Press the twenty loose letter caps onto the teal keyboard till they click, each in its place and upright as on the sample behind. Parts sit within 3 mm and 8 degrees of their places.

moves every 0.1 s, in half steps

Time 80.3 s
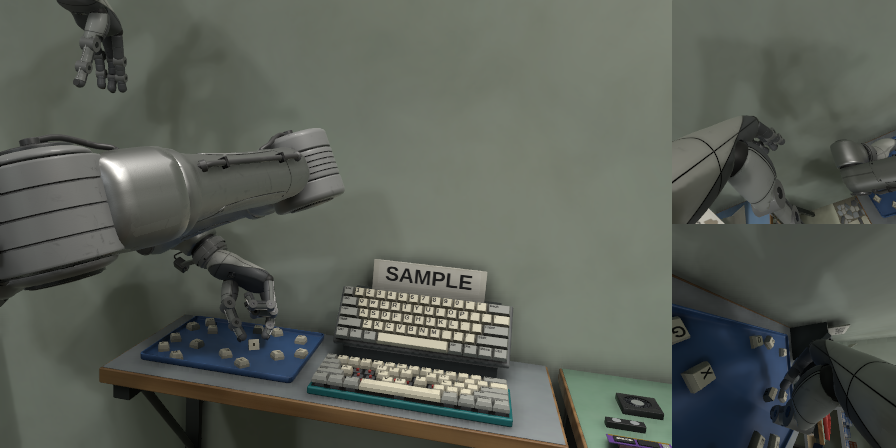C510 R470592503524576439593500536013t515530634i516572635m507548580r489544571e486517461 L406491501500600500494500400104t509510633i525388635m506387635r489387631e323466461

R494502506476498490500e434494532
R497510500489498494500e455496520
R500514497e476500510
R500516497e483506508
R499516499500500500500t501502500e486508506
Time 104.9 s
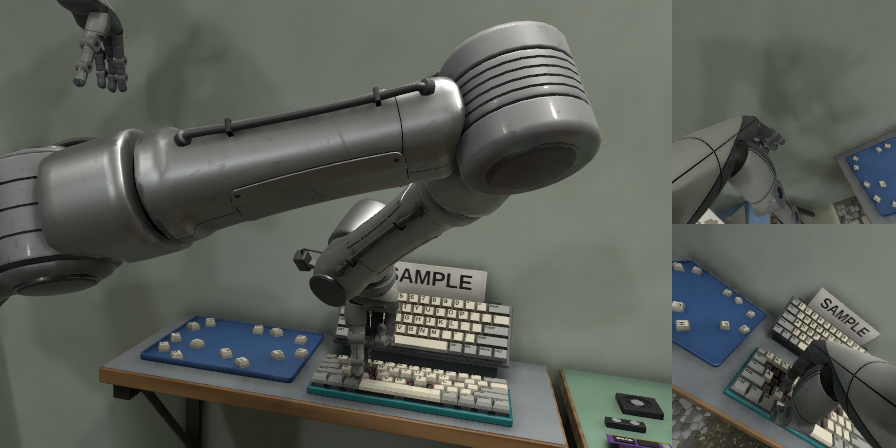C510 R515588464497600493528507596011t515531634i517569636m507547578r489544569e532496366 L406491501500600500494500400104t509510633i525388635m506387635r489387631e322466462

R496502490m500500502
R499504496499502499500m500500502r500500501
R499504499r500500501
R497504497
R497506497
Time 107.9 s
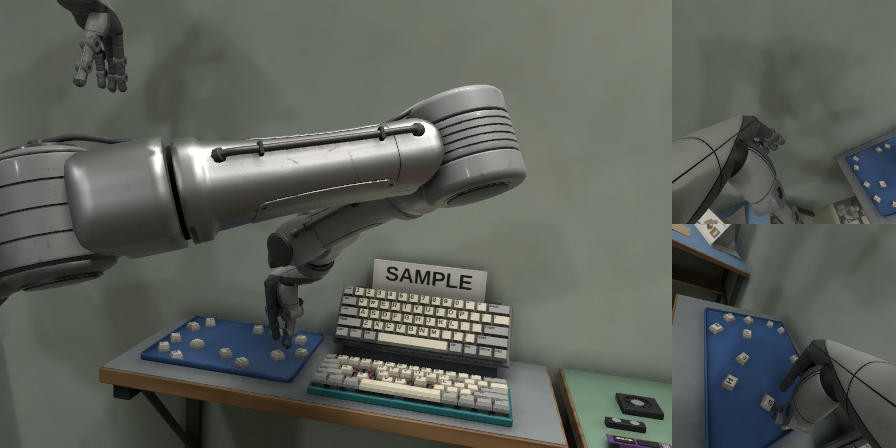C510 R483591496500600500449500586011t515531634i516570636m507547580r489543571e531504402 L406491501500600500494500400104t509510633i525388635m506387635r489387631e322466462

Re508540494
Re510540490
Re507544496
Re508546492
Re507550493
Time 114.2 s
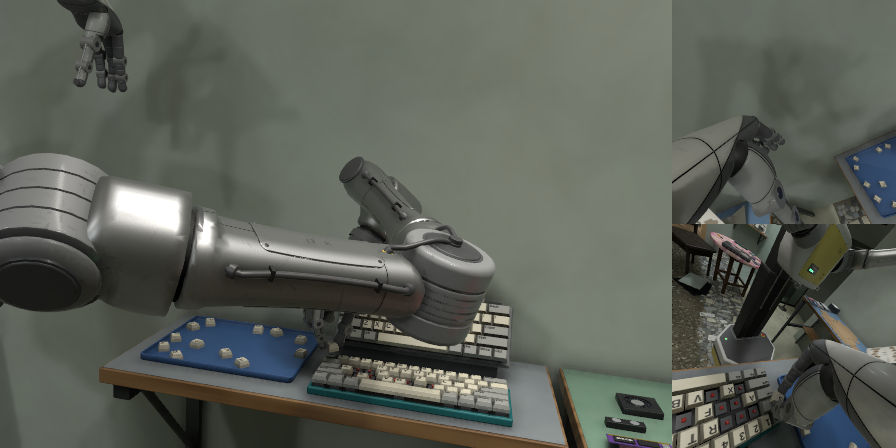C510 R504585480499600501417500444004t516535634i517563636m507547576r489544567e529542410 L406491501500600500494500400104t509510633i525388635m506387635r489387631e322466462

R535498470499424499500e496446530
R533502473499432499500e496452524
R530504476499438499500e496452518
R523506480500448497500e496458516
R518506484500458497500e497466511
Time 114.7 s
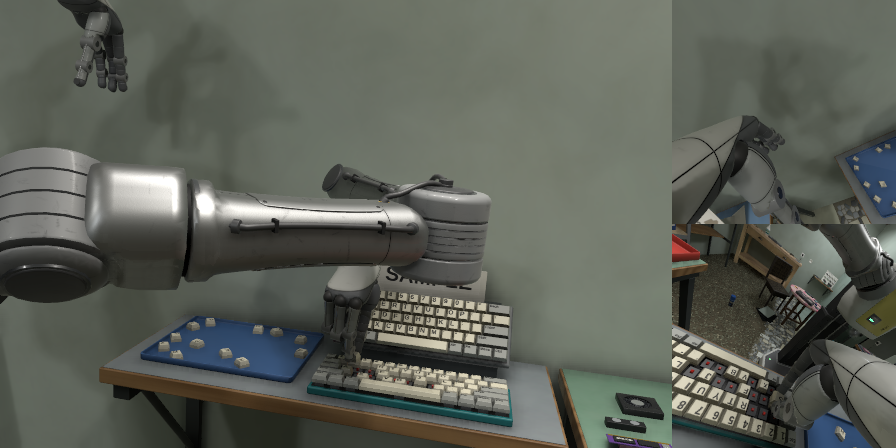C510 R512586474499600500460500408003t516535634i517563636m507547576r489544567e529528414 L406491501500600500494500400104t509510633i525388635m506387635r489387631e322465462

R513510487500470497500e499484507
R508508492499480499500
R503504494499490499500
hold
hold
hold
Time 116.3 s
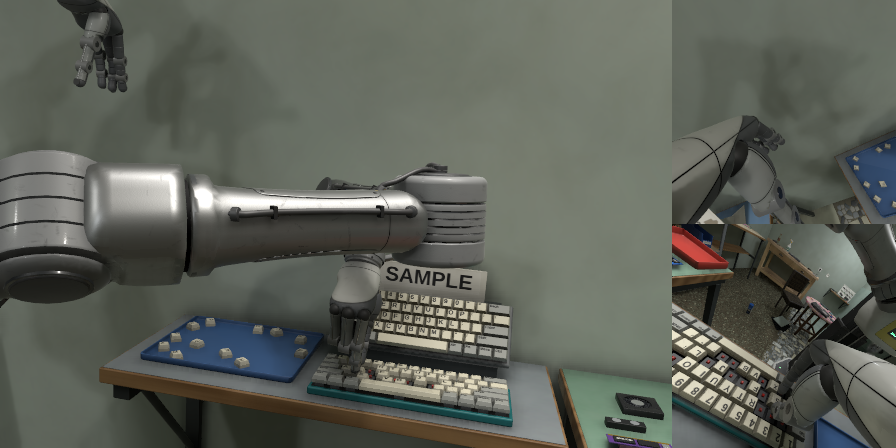C510 R514590472500600500472499404006t516534634i517565636m507547576r489544567e529524415 L406491501500600500494500400104t509510633i525388635m506387635r489387631e322466462

Ri499504500m500500501r500500501
Rt500499500m500500502r500499502
Rt500501500m500500502r500499503
Rt500501500i500501500m499500502
R499492501504500499500i500501500m499500502r500500502e497490503
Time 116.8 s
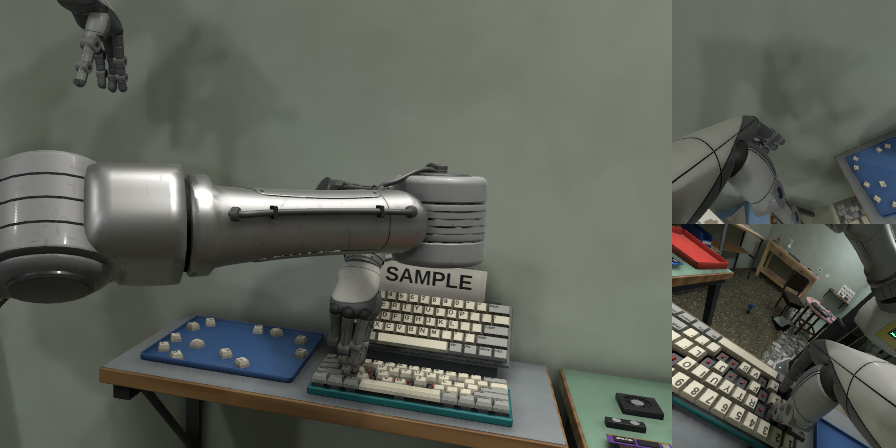C510 R514590473500600500472500404009t516532634i516569636m507547579r490543570e529524415 L406491501500600500494500400104t509510633i525388635m506387635r489387631e322466462

R501486504507500499500t500499500e499480501
R504486513511500497500m500500501e499484504
R506492523511500497500e494490511
R503498517508500497500e496500510
R501500507
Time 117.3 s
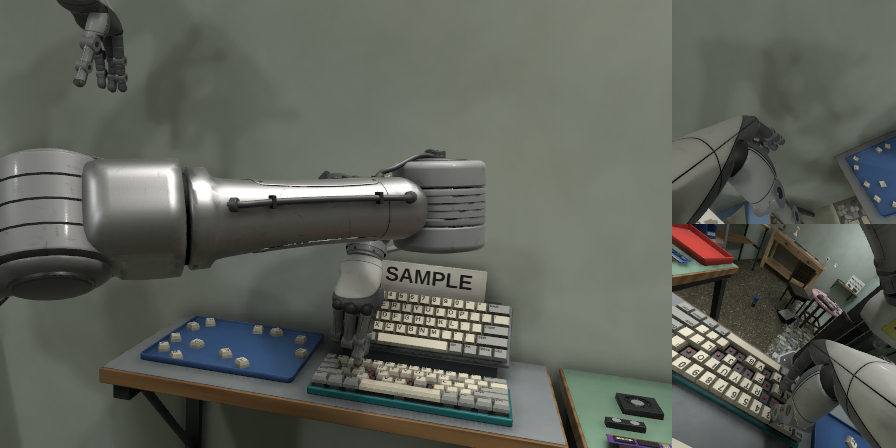C510 R515588477502600507472508404011t515531634i517569636m507547580r489543571e529520415 L406491501500600500494500400104t509510633i525388635m506387635r489387631e322466462

R500502500
R497506497
R497506497
R497506497
R499506499
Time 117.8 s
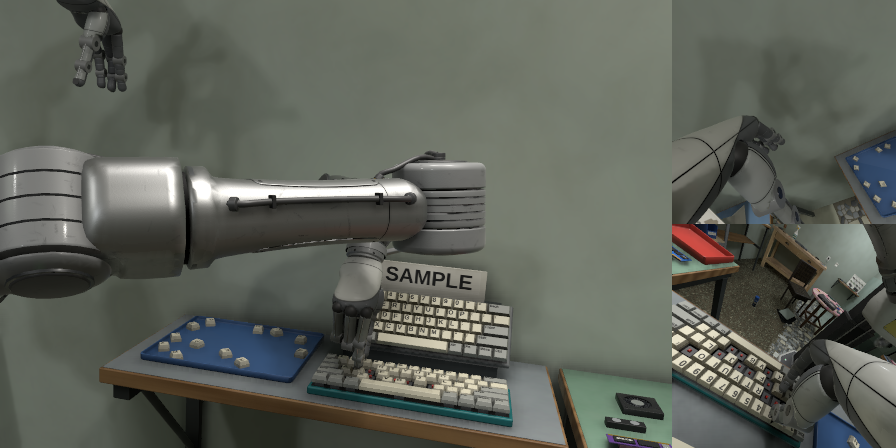C510 R516589477502600508472508404010t515531634i517568635m507547580r489543571e529521415 L406490501500600500494500400104t509510633i525388635m506387635r489387631e322465462

hold
Ri499502500
hold
R497504500500500500500i499502500
R497496500492500503500e489496523
R497486503486502506500i499502501
R487476507489508503500e483480531
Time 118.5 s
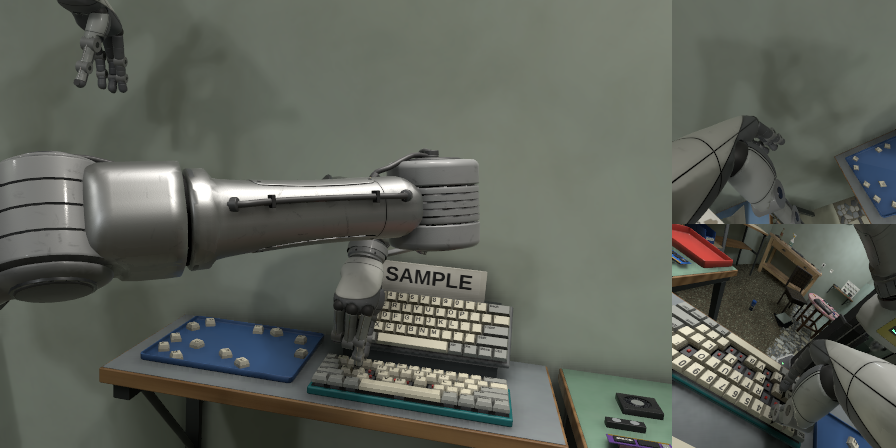C510 R516588477500600502471502404011t515531634i516570635m507547580r489543571e527520418 L406491502500600500494500400104t509510633i525388635m506387635r489387631e323466461

R472472508497518500500e489474520
R452476514500534500500i500499500e489478517
R434482521500548500500
R414486532500560500500
R400490538501572501500
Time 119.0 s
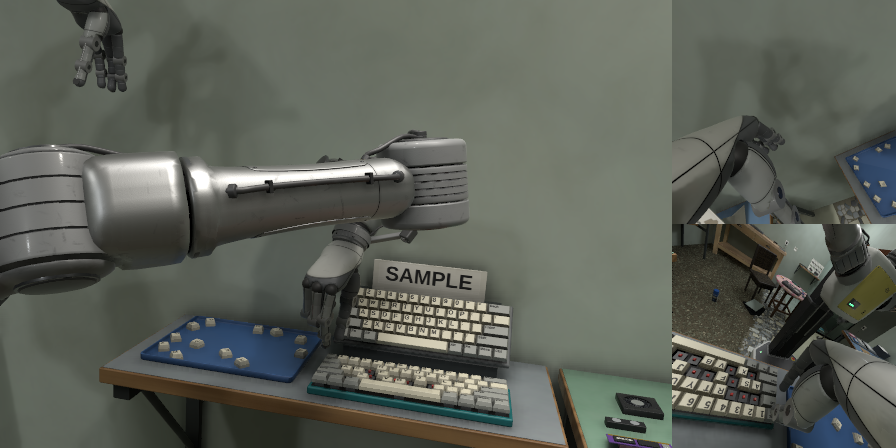C510 R502584483501600500440500420011t515531634i516570636m507547580r489543571e525515422 L406491501500600500494500400104t509510633i525388635m506387635r489387631e322466462

R388494541501580501500
R383498544501586501500
R378500545501588501500
R380504544503588503500
R385508541503584503500
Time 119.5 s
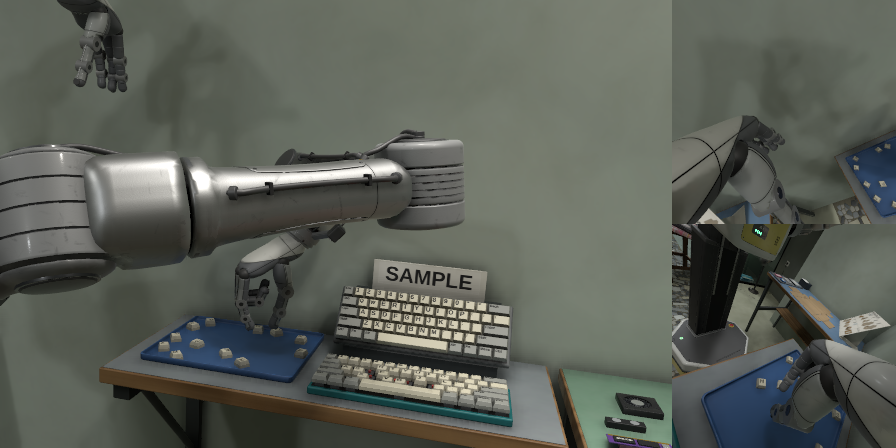C510 R472584495502600499401502484011t515531634i516569636m507547580r489543571e524515423 L406491501500600500494500400104t509510633i525388635m506387635r489387631e322466462

R392512539503578503500e494496508
R405514535506568503500e490492516
R421516528506556503500e489492517
R441520517506540503500e490500516
R459522510504526501500e493508513
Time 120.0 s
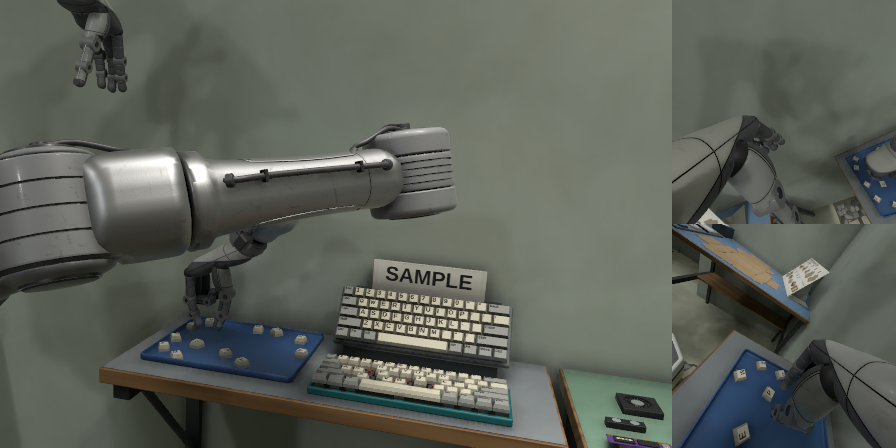C510 R449589503501600499408501539011t515531634i516569636m507547580r489543571e521513427 L406491501500600500494500400104t509510633i525388635m506387635r489387631e322466462

R479514504504514501500
hold
hold
hold
R496504493500500500500
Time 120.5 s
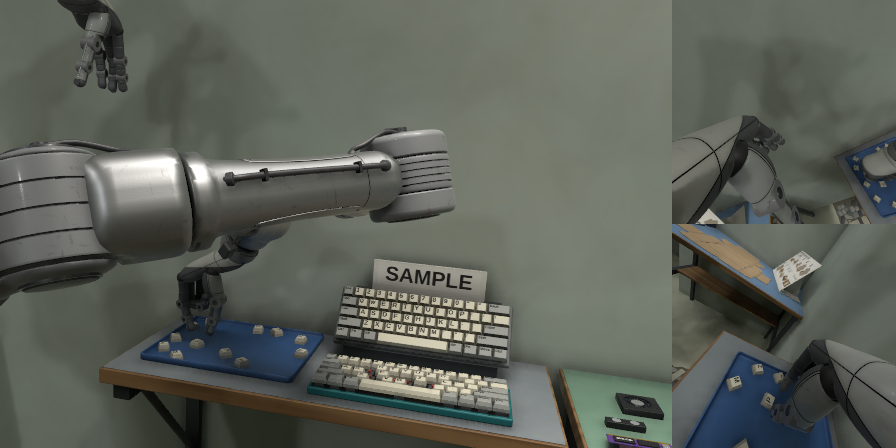C510 R447591504500600500411500545011t515531634i516569636m507547580r489543571e521514428 L406491501500600500494500400104t509510633i525388635m506387635r489387631e322466462

R493512487
R493518490
R496518493
R499516496
R497510497
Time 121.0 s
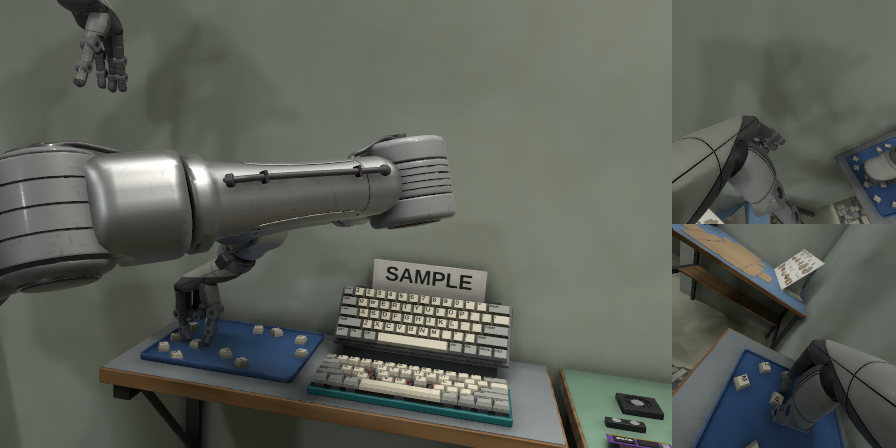C510 R446595503500600500411500545011t515531634i516569636m507547580r489543571e521516428 L406491501500600500494500400104t509510633i525388635m506387635r489387631e322466462

hold
hold
R499498499t500502500i500497500
Rt501505500i501495500
Rt501505500
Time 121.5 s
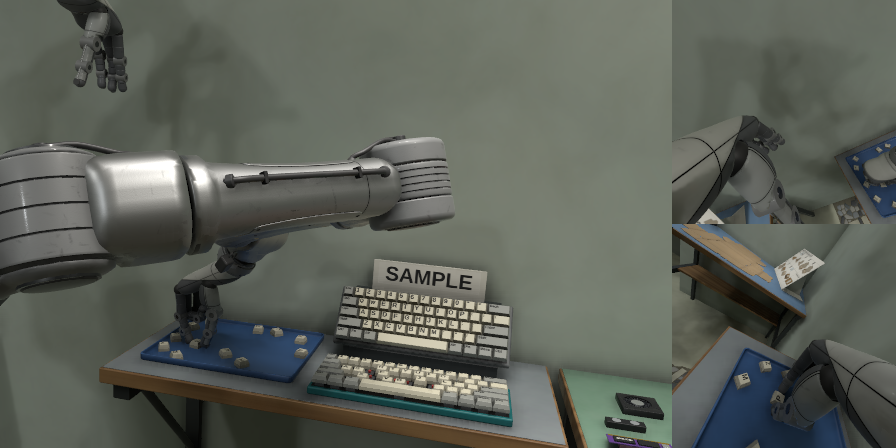C510 R446596503500600500411500545006t516535634i517566636m507547580r489543571e521517428 L406491501500600500494500400104t509510633i525388635m506387635r489387631e322466462

Rt500503499i500495499m500500499r500500499
Rt500503499i500496499m500500497r500500498
Ri500496499r500500497
R497496497m500500497
R497492497
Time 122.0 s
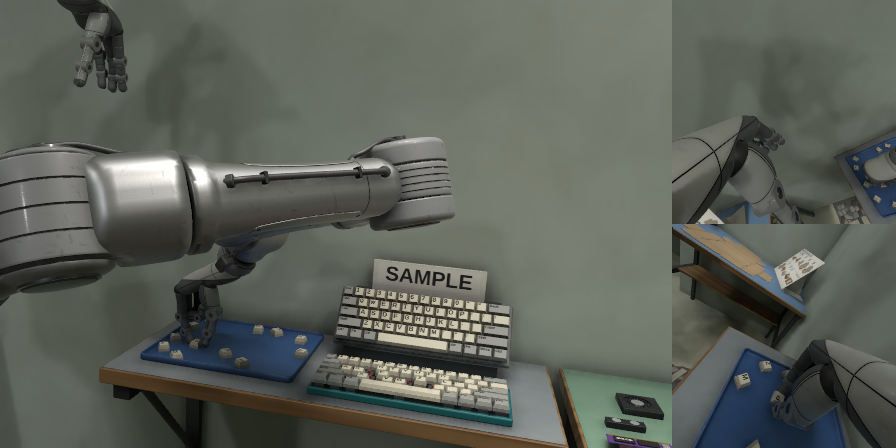C510 R446596503500600500411500545004t516535634i517564636m507547577r490544568e521517428 L406491501500600500494500400104t509510633i525388635m506387635r489387631e322466462

R497484497t500504499
R499476499t500504499r500501499
R499472499
R497480497
R497492497
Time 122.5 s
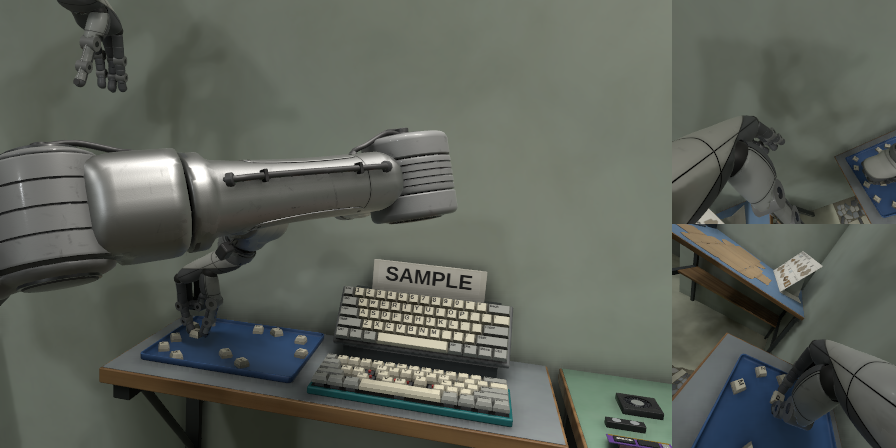C510 R446591503500600500411500545004t516535634i517564636m507547576r489544567e522515427 L406491501500600500494500400104t509510633i525388635m506387635r489387631e322466462

hold
hold
R504490496500504500500
R511482494500510500500
R523480489500520500500
R534482486500530500500
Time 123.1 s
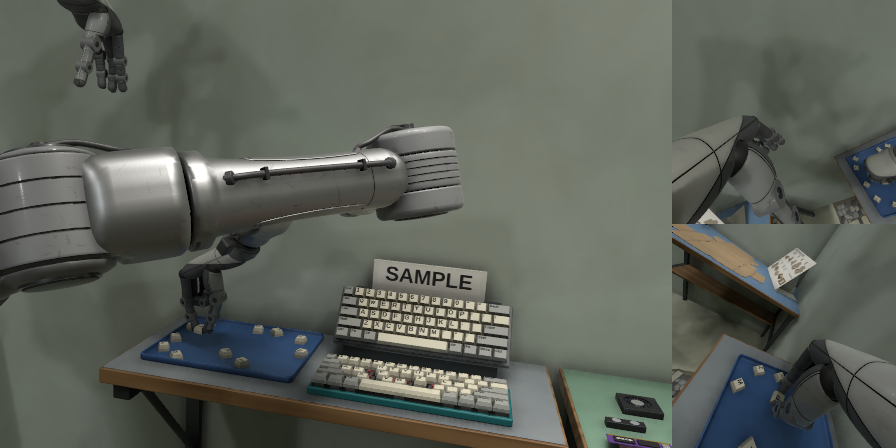C510 R449589502500600500415500552004t516536634i517564636m507547576r489544567e523513424 L406491501500600500494500400104t509510633i525388635m506387635r489387631e322466462

R547484482500540500500
R557486477500548500500
R568488475500554500500
R575488473500560500500
R581488470500568500500
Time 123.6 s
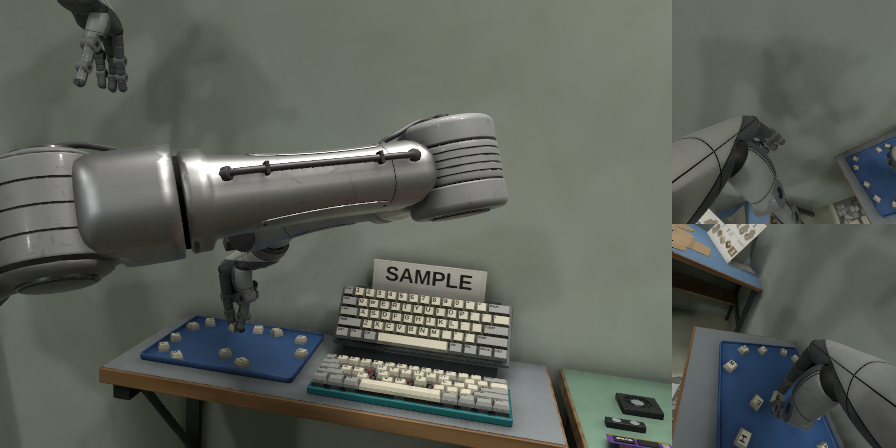C510 R466585496500600500446500584004t516536634i517564636m507547576r489544567e531510407 L406491501500600500494500400104t509510633i525388635m506387635r489387631e322466462

R586490470501574499500
R592492468501578499500
R598494465500580500500
R600494465499582499500
R603494465499586499500
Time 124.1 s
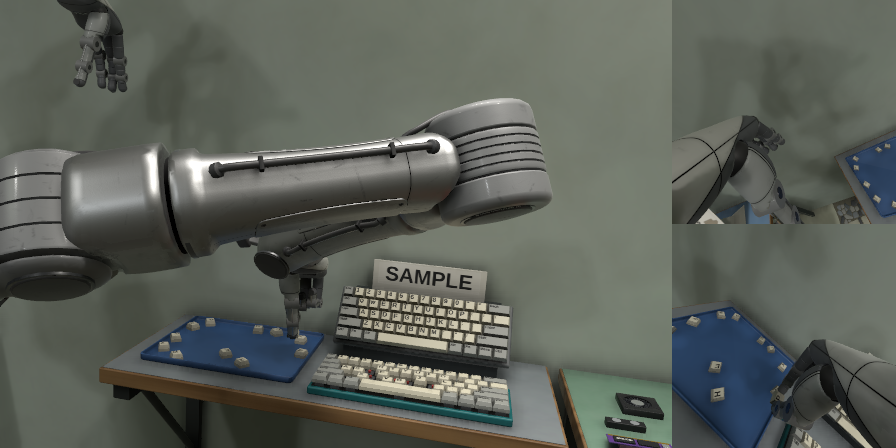C510 R491583488499600500515500599004t516536634i517564636m507547576r489544567e534507390 L406491501500600500494500400104t509510633i525388635m506387635r489387631e322466462

R603496465499586499500
R603498465499586499500e499488490
R602500466499584499500
R599500466499582499500
R596502466497580497500
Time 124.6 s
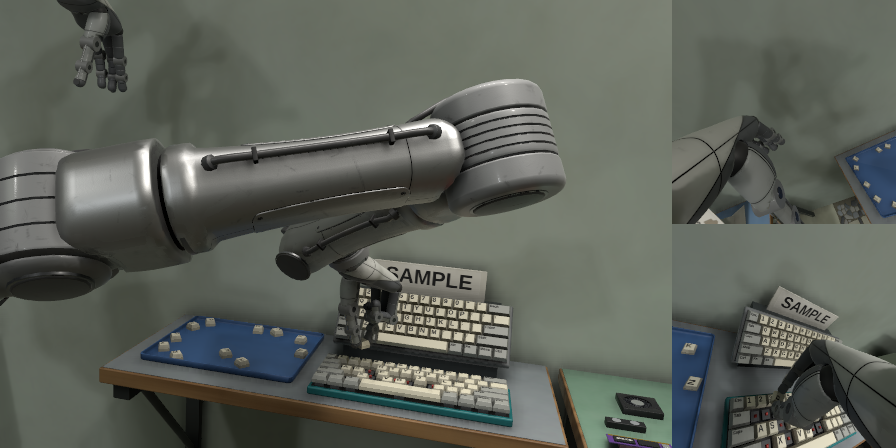C510 R519583479499600501580500560003t516536634i517564636m507547576r489544567e534504385 L406491501500600500494500400104t509510633i525388635m506387635r489387631e322466462

R592502468497576497500
R583504470497570497500
R579506472499566499500
R569508473497560500500
R561510476497552500500t499503499
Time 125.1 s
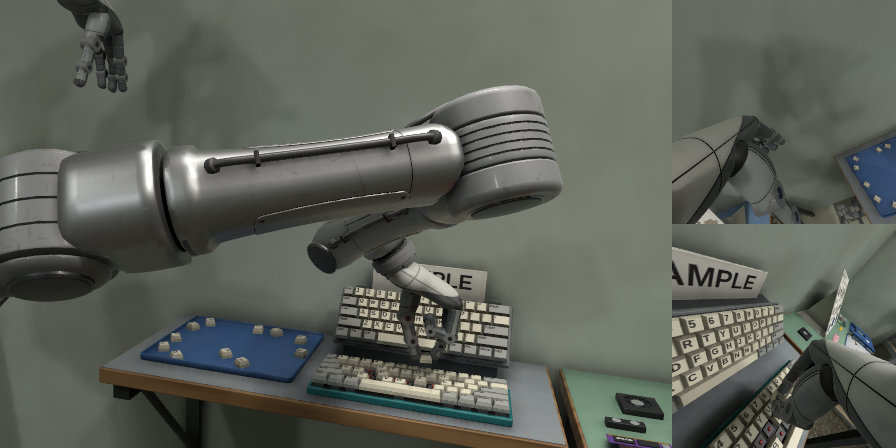C510 R542584472500600501600500501003t516536634i517564636m507547576r489544567e535505387 L406491501500600500494500400104t509510633i525388635m506387635r489387631e322466462

R550510482497544500500
R540510486499536499500
R525512489499524499500
R514512492499514499500
R506506494499508499500
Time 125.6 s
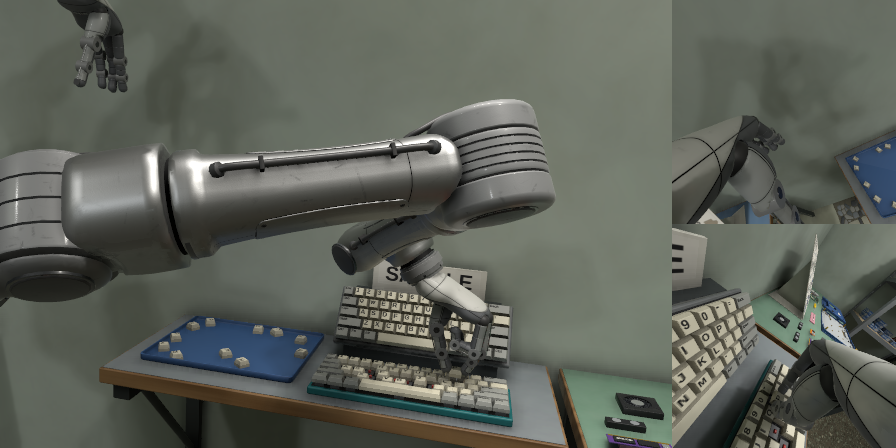C510 R552588468500600500596500473003t516536634i517564636m507547576r489544567e535508390 L406491501500600500494500400104t509510633i525388635m506387635r489387631e322466462

Rt499503500
R499498499t499503500
Rt499503499
Rt499503499
R497500500t499503499
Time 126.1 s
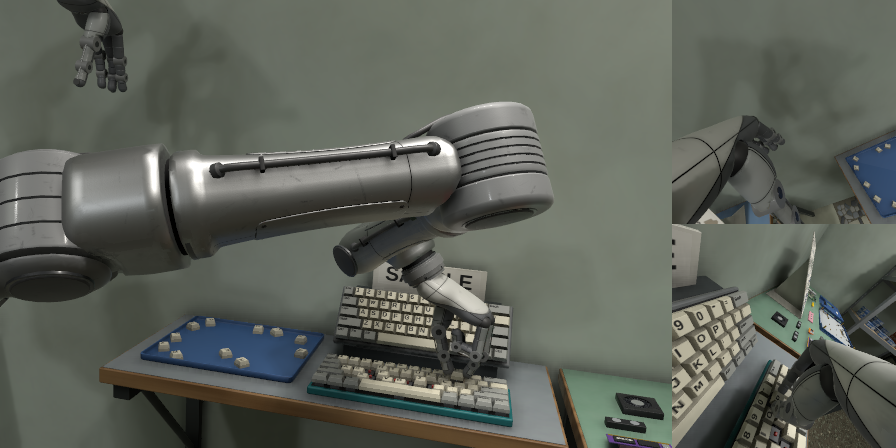C510 R552588468500600500596500472003t516536634i517563636m507547576r489544567e535508391 L406491501500600500494500400104t509510633i525388635m506387635r489387631e322466462

R497502500t499503499
R499504499t499503499
R499502499t499502499
Rt500501500i500499500
Rt500500501i500501500
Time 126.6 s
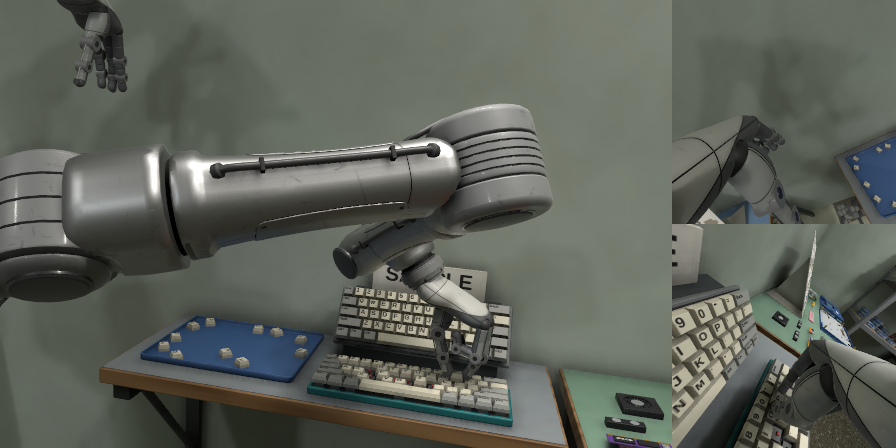C510 R552589469500600500596500472004t516535634i517563636m507547576r489544567e535509391 L406491501500600500494500400104t509510633i525388635m506387635r489387631e322466462

Rt500499500
Ri500502500
Rt500499500
R497500497t499497500i499504500
Ri499505500
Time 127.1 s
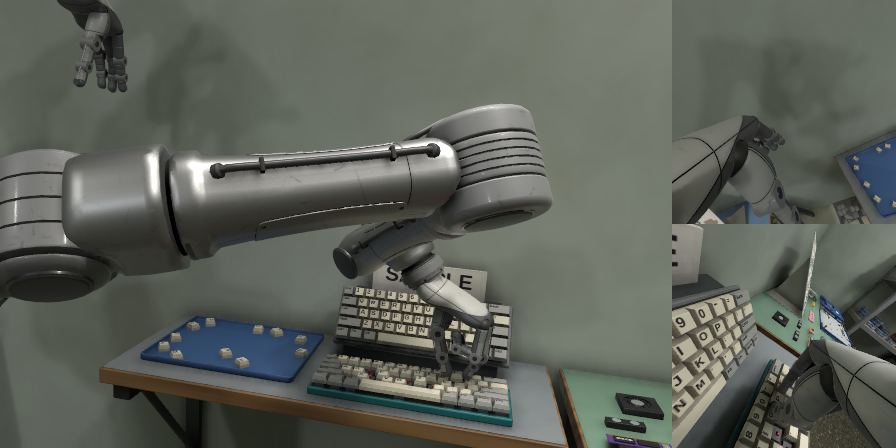C510 R552589469500600500596500472006t516534634i517565635m507547576r489544567e535509391 L406491501500600500494500400104t509510633i525388635m506387635r489387631e322466462

Rt499496500i499505500
hold
R499498499t499496500i499504501
R496492499500500503500t499496500
R492488500503500506500
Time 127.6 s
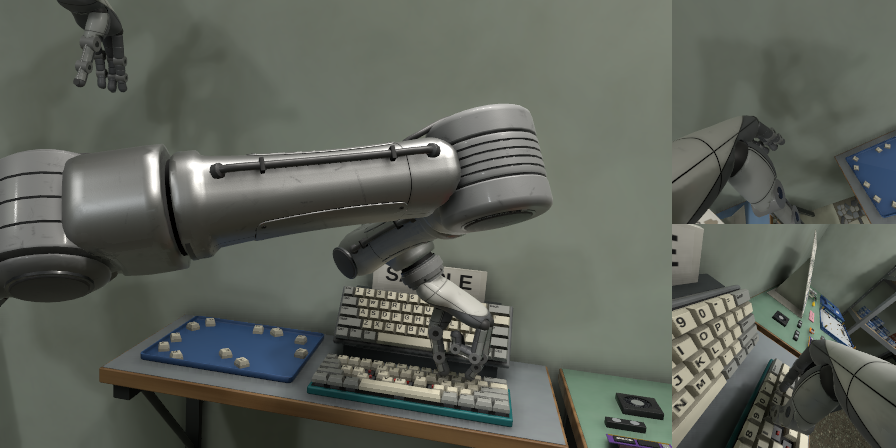C510 R552589469499600500596501472013t515529634i516570636m507547576r489544567e535509391 L406491501500600500494500400104t509510633i525388635m506387635r489387631e322466462

R482488504504500510500t500502500m500500501r500500501
R475492506503500511500i500500499m500500502r500499502
R479496504503500508500m500500502r500499503
R489500500i500499500m500500502
R496502499t500501500m500500502r500500502
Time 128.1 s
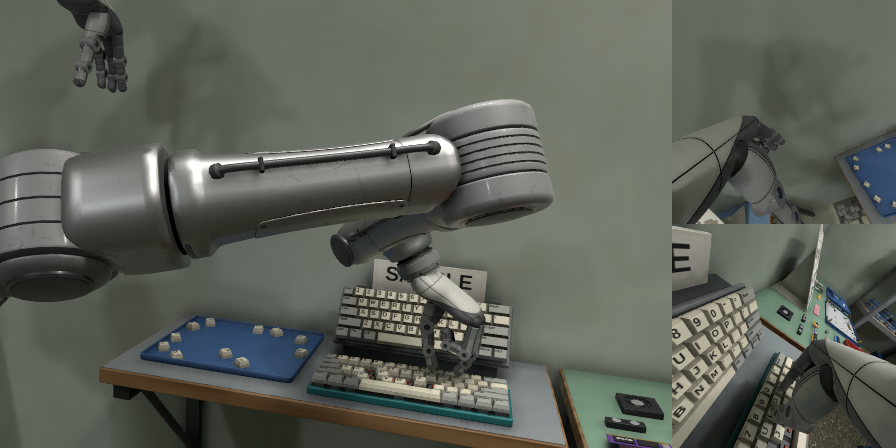C510 R547588470492600502596508472011t515531634i516570635m507547579r490543570e535508391 L406491501500600500494500400104t509510633i525388635m506387635r489387631e322466462

R499504499
R499506499m500500501e499502510
R497506497e499500510
hold
R499506499
